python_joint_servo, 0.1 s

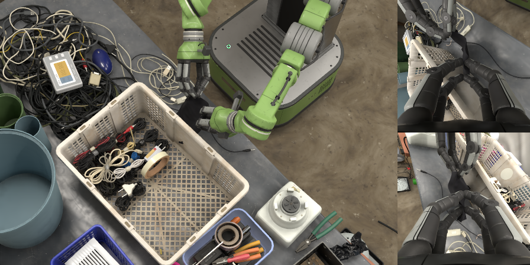R joints -27 -19 65 62 40 -63 51, 570 147 129, 56 65 -52, 83 -37 42, 0, tips 18 -5 147, 18 5 148, -18 7 149, -18 -7 149. L joints 22 18 54 35 95 -139 -14, 605 239 130, 15 -63 -76, -48 63 -61, 0, tips 18 8 148, 18 -7 148, -18 -5 149, -18 5 149. Torso joints 515. Camera 1145 805 1795, -28 -30 -91, -75 66 1
right.servo_j([-0.479, -0.334, 1.134, 1.086, 0.702, -1.094, 0.891])
right.gripper.move(0.000)
right.move_thumb(0.018, -0.005, 0.147)
right.move_index(0.018, 0.005, 0.148)
right.move_middle(-0.018, 0.007, 0.149)
right.move_ring(-0.018, -0.007, 0.149)
left.servo_j([0.387, 0.307, 0.939, 0.613, 1.660, -2.420, -0.241])
left.gripper.move(0.000)
left.move_thumb(0.018, 0.008, 0.148)
left.move_index(0.018, -0.007, 0.148)
left.move_middle(-0.018, -0.005, 0.149)
left.move_ring(-0.018, 0.005, 0.149)
torso.move(0.515)

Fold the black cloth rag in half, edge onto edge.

right.servo_j([-0.476, -0.332, 1.146, 1.086, 0.706, -1.111, 0.900])
right.move_thumb(0.018, 0.011, 0.139)
right.move_index(0.018, -0.021, 0.134)
right.move_middle(-0.018, -0.020, 0.135)
right.move_ring(-0.018, 0.021, 0.134)
left.servo_j([0.385, 0.314, 0.948, 0.605, 1.669, -2.428, -0.234])
left.move_thumb(0.018, -0.004, 0.143)
left.move_index(0.018, 0.008, 0.141)
left.move_middle(-0.018, 0.011, 0.140)
left.move_ring(-0.018, -0.011, 0.140)
